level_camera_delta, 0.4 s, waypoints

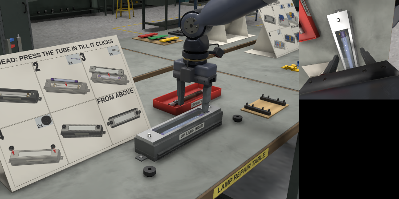R 120 371 890, 0 100 0, 77 0 -64, 69. Base. Camera 1316, 0 37 93, 100 0 0

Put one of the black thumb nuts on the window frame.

R558499534500483500487 B500500500
